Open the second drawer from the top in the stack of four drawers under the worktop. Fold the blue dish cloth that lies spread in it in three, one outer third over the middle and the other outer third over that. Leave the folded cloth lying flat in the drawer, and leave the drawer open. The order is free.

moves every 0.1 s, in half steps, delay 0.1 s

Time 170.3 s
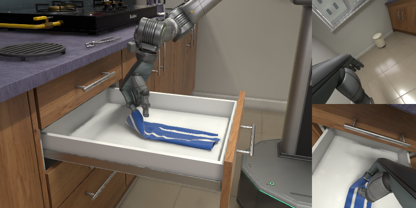C521 R487592466530587461425547547001t518540648i519566650m508552589r488548578l474547571e519536556 L675522347500600500530500595114t518513647i525376648m505375649r485375645l467377622e722529416

R496500504t500504500i501494499
R496500504t500504500i501495499
R498500504t500504500
R500500504t500505500i501496499
Rt500506500i500496499
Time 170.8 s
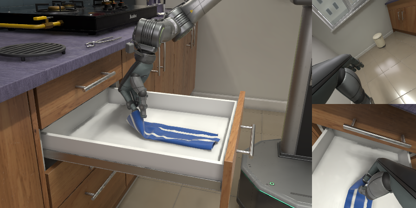C521 R486593466530587461425547547000t518544649i520561650m508552589r488548578l474547571e518535557 L675522347500600500530500595114t518513647i525376648m505375649r485375645l467377622e722529416

Ri500499499
Rt500507498i500494498m500500499
Rt501512496i502488496m500500497r500501497l501500498
R500490502502500504500t501516495i502485495m500500496r500500496l501501497
R500484502505500506500m500500496
R498480504507500511500m500500496r500500497l501501497
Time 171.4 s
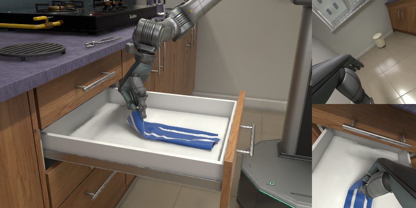C521 R486593467529587461425546548000t518544649i520561649m508552586r488548576l475547569e518535557 L675522347500600500530500595114t518513647i525376648m505375649r485375645l467377622e722529416

R498478502509500515500m500500496r500500497l501501497
R494480504511500517500m500500496r500500497
R492482505511500517500m500500496r500501497l500500497
R489486507511500517500m500500496r500501497l500500497
R489490507511500517500m500500496r500501497
